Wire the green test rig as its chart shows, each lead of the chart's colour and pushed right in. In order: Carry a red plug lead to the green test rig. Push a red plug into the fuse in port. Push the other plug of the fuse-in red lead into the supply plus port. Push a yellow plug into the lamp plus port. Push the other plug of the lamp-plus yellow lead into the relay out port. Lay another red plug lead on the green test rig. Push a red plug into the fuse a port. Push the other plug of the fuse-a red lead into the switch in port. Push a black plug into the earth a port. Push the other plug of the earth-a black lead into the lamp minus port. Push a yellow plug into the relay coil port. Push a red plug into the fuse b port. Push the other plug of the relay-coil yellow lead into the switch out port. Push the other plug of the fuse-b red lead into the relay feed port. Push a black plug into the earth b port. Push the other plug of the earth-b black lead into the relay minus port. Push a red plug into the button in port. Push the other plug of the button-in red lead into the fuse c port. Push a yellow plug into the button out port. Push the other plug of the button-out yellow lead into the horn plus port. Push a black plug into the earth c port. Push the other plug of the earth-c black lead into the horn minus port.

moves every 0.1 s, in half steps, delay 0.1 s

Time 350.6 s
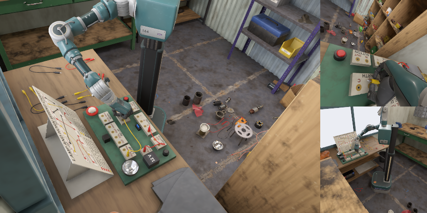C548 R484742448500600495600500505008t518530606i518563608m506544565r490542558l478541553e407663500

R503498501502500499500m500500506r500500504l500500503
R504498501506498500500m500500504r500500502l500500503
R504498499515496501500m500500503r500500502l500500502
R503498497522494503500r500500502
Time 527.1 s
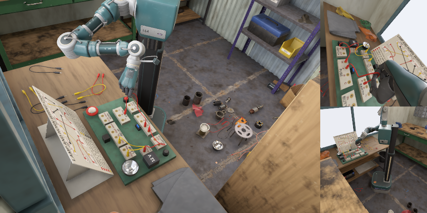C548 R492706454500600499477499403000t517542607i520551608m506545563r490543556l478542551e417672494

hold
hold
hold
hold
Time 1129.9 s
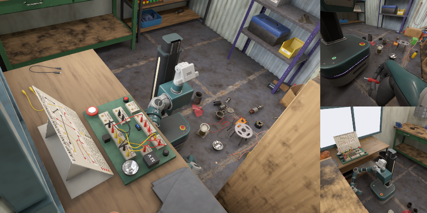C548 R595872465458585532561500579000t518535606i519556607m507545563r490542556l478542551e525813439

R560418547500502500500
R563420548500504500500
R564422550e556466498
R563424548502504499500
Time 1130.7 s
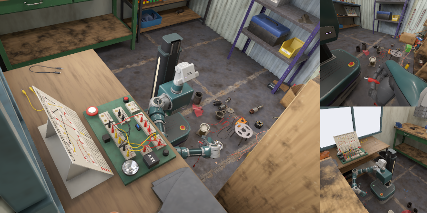C548 R621840484459585534563500577000t518535606i519556607m507545563r490542556l478542550e547801438

R545440546500504500500
R543446545
R539450541
R538456538e539472514
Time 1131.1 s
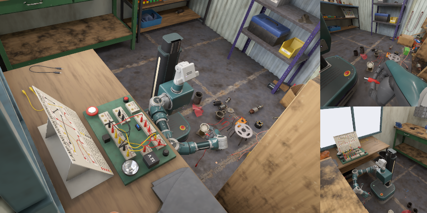C548 R630828493460585534565500576000t518535606i519556607m507545563r490542556l478542550e557794440

R534460531500502500500
R529464528
R525468525
R523474524
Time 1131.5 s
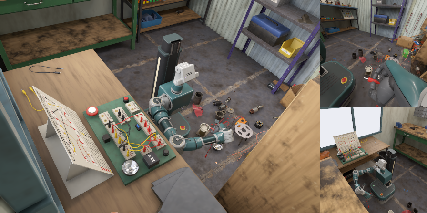C548 R638820499460585535565500576000t518535606i519556607m507545563r490542556l478542550e565789443

R520478523500502500500
R517480519
R514482516
R513484514
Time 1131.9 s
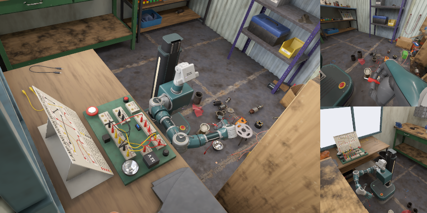C548 R642815504460585535566500575000t518535606i519556607m507545563r490542556l478542550e570787445

R511486513
R508490510
R507492508
R507492508
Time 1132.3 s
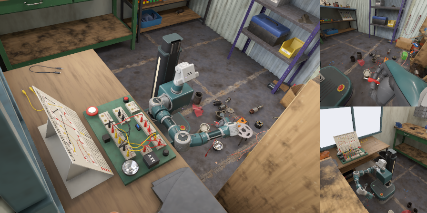C548 R644812506460585535566500575000t518535606i519556607m507545563r490542556l478542550e572785447

R506492506
R504494505
hold
hold
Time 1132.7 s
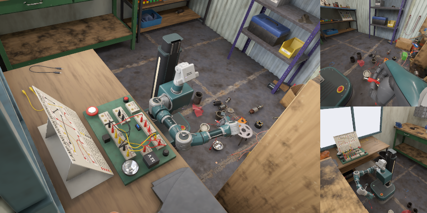C548 R645811507460585535566500575000t518535606i519556607m507545563r490542556l478542550e574784448

hold
hold
hold
hold
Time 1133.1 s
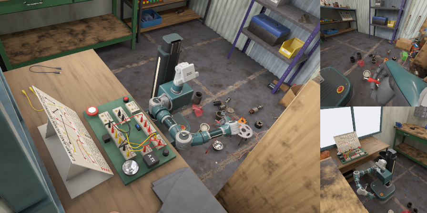C548 R645810507460585535566500575000t518535606i519556607m507545563r490542556l478542550e574784448

R501502502
hold
hold
hold
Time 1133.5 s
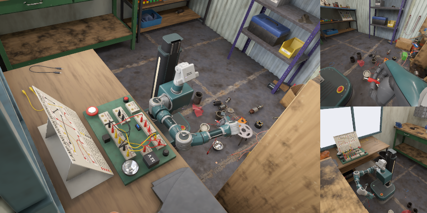C548 R645811507460585535566500575000t518535606i519556607m507545563r490542556l478542550e574785448

Rt500508495i501493497r499501500
hold
hold
hold
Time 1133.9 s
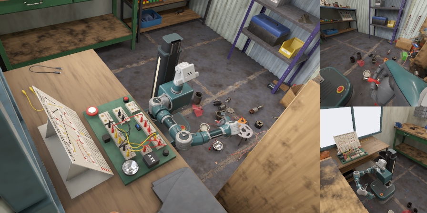C548 R645811507460585535566500575000t517535606i519556608m507545563r490543556l478542550e574785448

hold
hold
hold
hold
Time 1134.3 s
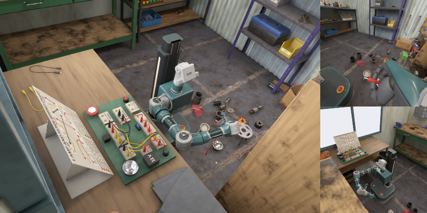C548 R645811507460585535566500575000t517535606i519556608m507545563r490543556l478542550e574785448

hold
hold
hold
hold
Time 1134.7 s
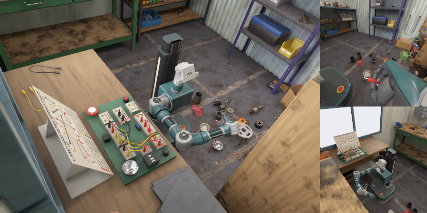C548 R645811507460585535566500575000t517535606i519556608m507545563r490543556l478542550e574785448

hold
R501494502e498486501
R501486502e498480501
R500478500e497476499
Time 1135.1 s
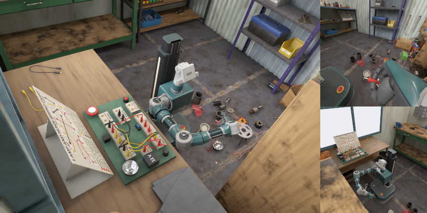C548 R645810507460585535566500575000t517535606i519556608m507545563r490543556l478542550e574782448

R500474500e499476498
R499468503e500468500
R499462503e500464500
R501454502e500458500
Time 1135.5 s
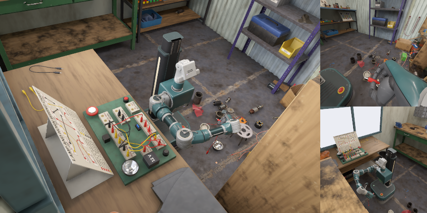C548 R645804507460585535566500575000t517535606i519556608m507545563r490543556l478542550e573776448

R501448502e500452500
R501444502e501450502
R501450502e501456502
R501460502e500464500
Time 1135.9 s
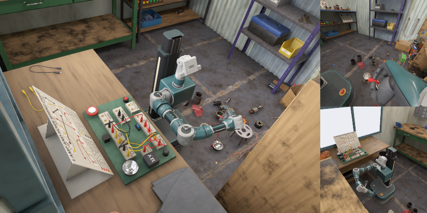C548 R645793507460585535566500575000t517535606i519556608m507545563r490543556l478542550e573766448

R501464502498500501500e500464500
R501462502e500464500
R499460503e500462500
R499460503e499462498
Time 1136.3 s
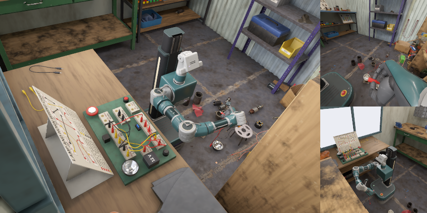C548 R645785507460585535566501575000t517535606i519556608m507545563r490543556l478542550e574758448

R500458500e499458498
R500452500e500454500
R501452502e500456500
R501452502e500456500
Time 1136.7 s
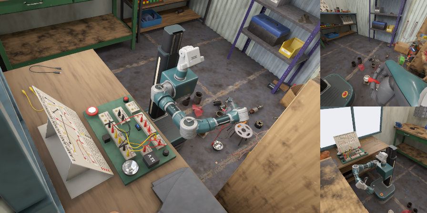C548 R645778507460585535566501575000t517535606i519556608m507545563r490543556l478542550e574751448

R501454502e500454500
R501454502e500454500
R499454503e500454500
R499456503t501507497i502492496e500456500
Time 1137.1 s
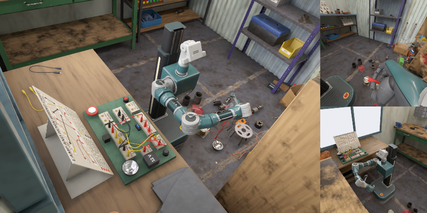C548 R645768507460585535566501575000t517535606i519556608m507545563r490543556l478542550e574741448

R501456502e500458500
R501454502e500458500
R501454502e500458500
R501456502e500458500
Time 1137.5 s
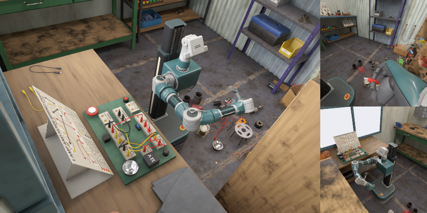C548 R645759507460585535566501575000t518535606i520556608m507545563r490543556l478542550e574732448

R501456502e500456500
R501452502e500454500
R499450503e500454500
R499454503e500456500
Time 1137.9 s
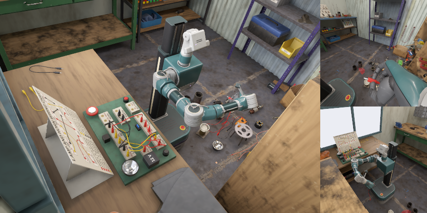C548 R645749507460585535566501575000t518535606i520556608m507545563r490543556l478542550e574723448

R501460502e500458500
R501458502e500458500
R501456502e500458500
R499454503e500458500
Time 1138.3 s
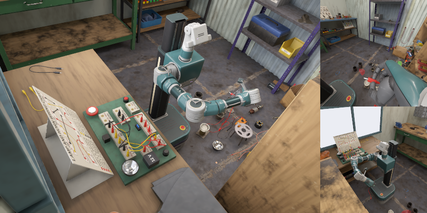C548 R645739507460585535566501575000t518535606i520556608m507545563r490543556l478542550e574711448

R501456502e500458500
R501456502e500458500
R501458502e500458500
R499458503e500460500
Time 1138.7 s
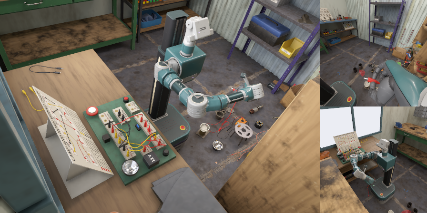C548 R645731507460585535566501575000t518535606i520556608m507545563r490543556l478542550e574705448

R499458503e500460500
R501458502e500460500
R501458504e500460500
R501458504e500460500
